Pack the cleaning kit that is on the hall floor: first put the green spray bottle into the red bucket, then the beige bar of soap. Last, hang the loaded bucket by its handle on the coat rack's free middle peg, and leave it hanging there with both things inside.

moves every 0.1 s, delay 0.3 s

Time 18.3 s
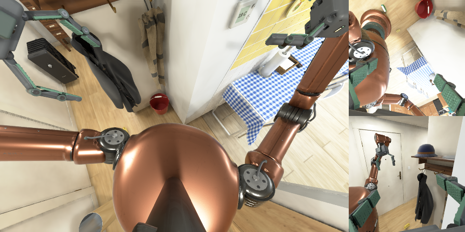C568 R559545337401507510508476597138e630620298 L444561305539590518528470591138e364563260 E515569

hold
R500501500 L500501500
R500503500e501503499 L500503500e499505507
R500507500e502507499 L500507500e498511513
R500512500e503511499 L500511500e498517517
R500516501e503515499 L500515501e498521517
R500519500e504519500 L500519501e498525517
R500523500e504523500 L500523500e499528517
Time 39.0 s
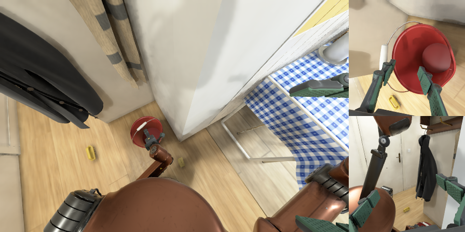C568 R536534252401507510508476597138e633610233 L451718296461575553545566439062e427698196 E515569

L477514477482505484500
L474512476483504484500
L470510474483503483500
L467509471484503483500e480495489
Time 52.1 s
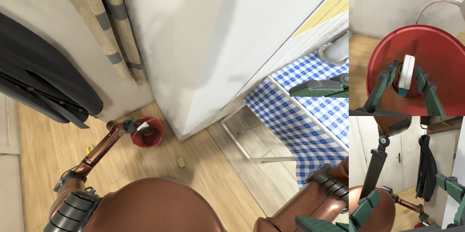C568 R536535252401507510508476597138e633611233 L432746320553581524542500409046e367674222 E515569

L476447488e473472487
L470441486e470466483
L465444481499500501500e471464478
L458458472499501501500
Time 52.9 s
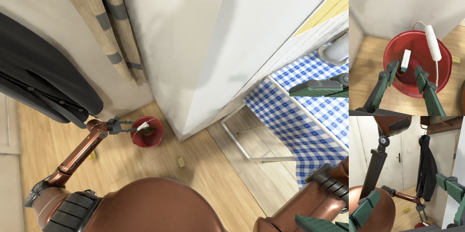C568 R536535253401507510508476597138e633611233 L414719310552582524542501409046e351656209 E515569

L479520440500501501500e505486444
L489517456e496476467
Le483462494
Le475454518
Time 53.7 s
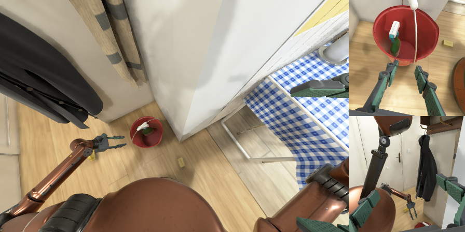C568 R536534252401507510508476597138e633610233 L401724285552582523540501409046e344634190 E515569

Le488453540
L500499500e492454544
L499499500e495454544
Le499456547
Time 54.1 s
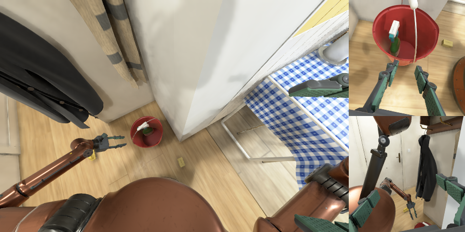C568 R536535252401507510508476597138e633611233 L401725285552582523540500408046e339622199 E515569

Le503459549
Le507462551
Le510466548
Le510472543
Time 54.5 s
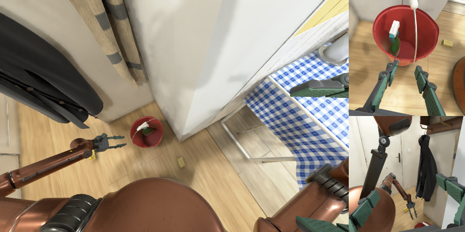C568 R536534252401507510508476597138e633610233 L401724285552582523540500409046e336606214 E515569

Le509481530
hold
hold
hold
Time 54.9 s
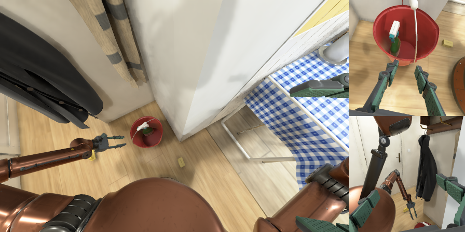C568 R536534252401507510508476597138e633610233 L401724284552582523540500408046e339594230 E515569

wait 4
Le498504496
hold
hold
Le498506495
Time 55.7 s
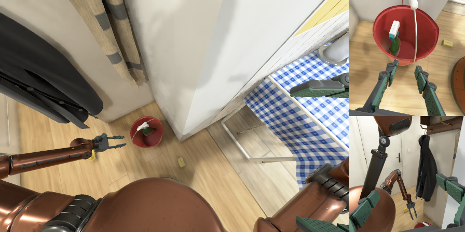C568 R536534252401507510508476597138e633610233 L401724284552582523540500408046e340592234 E515569

Le498506494
hold
L501502495500500500540e497510491
L505513478499500501540e492525468
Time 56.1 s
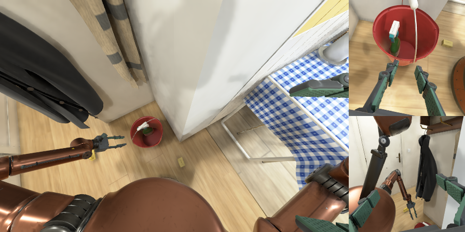C568 R536534252401507510508476597138e633610233 L401725285552582523540500408046e340593233 E515569

L511525460499500501540e492536465
L520535449500500501540e492549456
L531541444500501500540
L546548436499502499540
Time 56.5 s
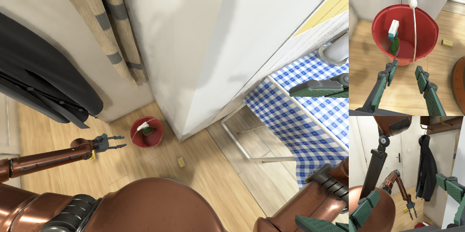C568 R536534252401507510508476597138e633610233 L401726283552583522540500408052e338595229 E515569

L557552435499502498536
L561546451500501499500
L557538468
L559534476
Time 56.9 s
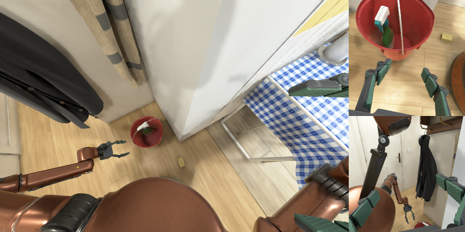C568 R536535253401507510508476597138e633611233 L410740267550584522540500408091e337618211 E515569

L561532480
L563530483499501500500
L564529485
L565528487
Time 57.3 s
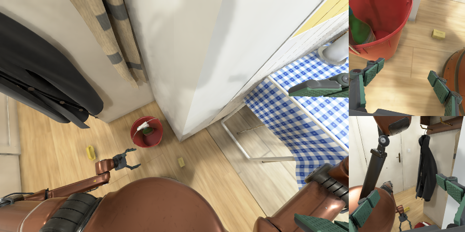C568 R536535253401507510508476597138e633611233 L427752256550584522540501408113e342636202 E515569

L566527487
L567525489500501501500
L567523490
L568521492
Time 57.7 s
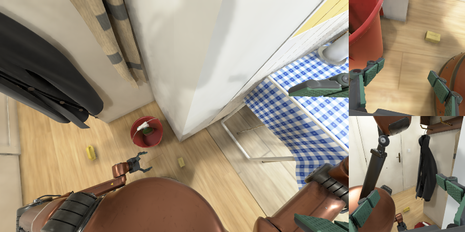C568 R536535253401507510508476597138e633611233 L448762251550584522539500408113e354658195 E515569

L568521492499501501500
L569520493
L569520494
L567518493
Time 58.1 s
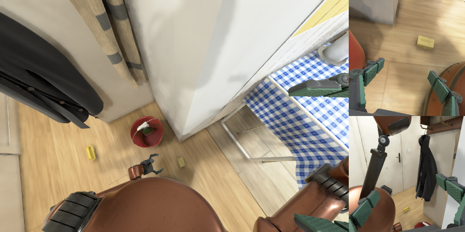C568 R536535253401507510508476597138e633611233 L471771247550584521539501408113e372675191 E515569

L562517494
L551513495
L537510496500501501500
L520505498
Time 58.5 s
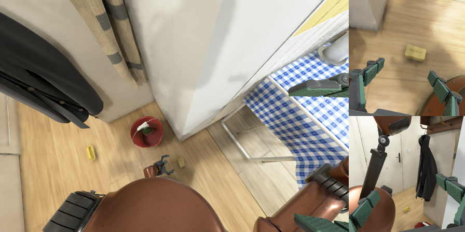C568 R536535253401507510508476597138e633611233 L494778246549585520538500408113e392688190 E515569

hold
L502500500
hold
hold
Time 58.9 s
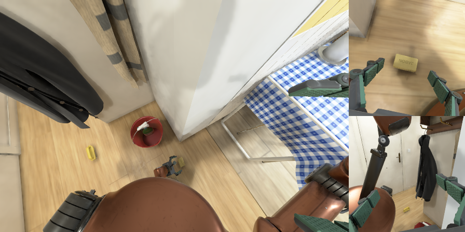C568 R536535253401507510508476597138e633611233 L509782244549585520538500407113e406693190 E515569

L500502500
L502510501500499499500
L504521503
L507530505
L509535506500499500500
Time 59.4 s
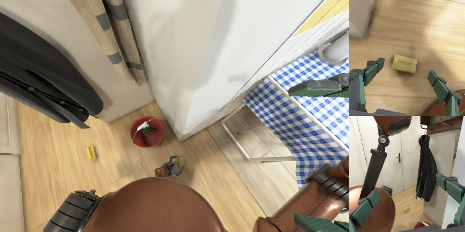C568 R536535253401507510508476597138e633611233 L509782244549585520537500407113e407693190 E515569

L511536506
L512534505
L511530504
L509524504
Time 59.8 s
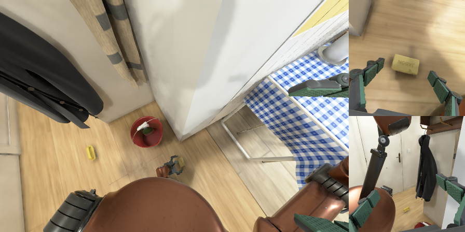C568 R536535253401507510508476597138e633611233 L512792246549585520539500408113e414696193 E515569

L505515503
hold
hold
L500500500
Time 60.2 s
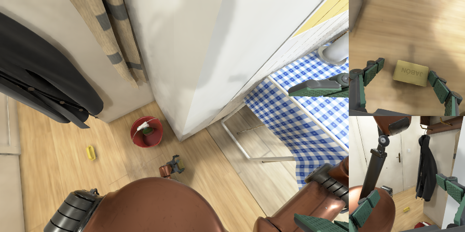C568 R536535253401507510508476597138e633611233 L515802247549585520539500408114e421697196 E515569

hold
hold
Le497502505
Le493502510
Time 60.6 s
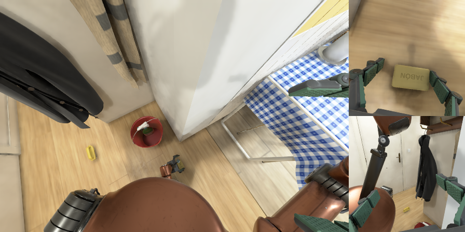C568 R536535253401507510508476597138e633611233 L515803247549585520539500408114e422697196 E515569

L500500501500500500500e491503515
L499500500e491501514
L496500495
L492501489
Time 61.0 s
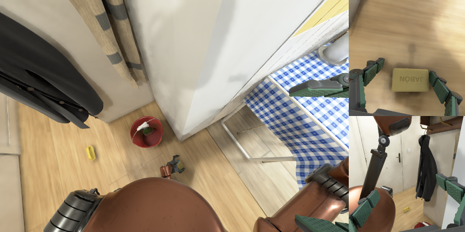C568 R536535252401507510508476597138e633611233 L515803247549585520539500408114e421697196 E515569

L492500487
L492500489
hold
hold
